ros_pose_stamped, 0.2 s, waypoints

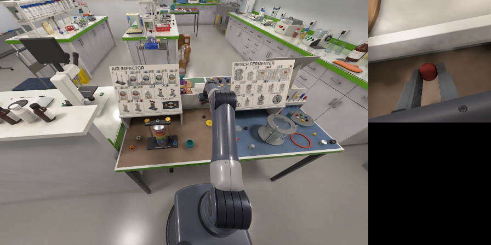R 788 -97 91, 37 4 -93, 10 -99 0, 24. Base. Head -6 49. Camera 20 145 751, 65 -7 -76, -11 -99 0
pose: {position: {x: 0.7885, y: -0.0972, z: 0.0915}, orientation: {x: -0.980, y: -0.051, z: -0.191, w: 0.008}}
gripper: {position: 0.0241}
base: {forward: 0.0000, left: 0.0000, turn_left: 0.000}
head: {pan: -0.106, tilt: 0.855}

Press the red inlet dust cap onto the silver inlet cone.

pose: {position: {x: 0.7795, y: -0.0874, z: 0.1425}, orientation: {x: -0.980, y: -0.050, z: -0.192, w: 0.013}}
gripper: {position: 0.0154}
base: {forward: 0.0000, left: 0.0005, turn_left: 0.000}
